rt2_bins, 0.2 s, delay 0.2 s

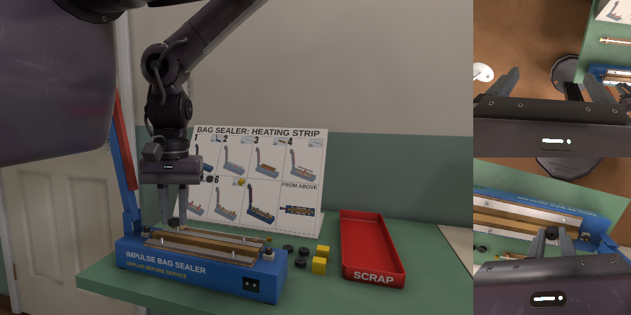R 347 -47 119, 0 0 -100, -29 96 0, 23. L 494 289 346, 0 0 -100, 0 -100 0, 110. Base. Camera -130 -349 341, 92 33 -18, 34 -94 0

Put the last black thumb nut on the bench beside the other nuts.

0 136 113 128 128 128 99 210 128 128 128 128 128 128 0 128 128 128
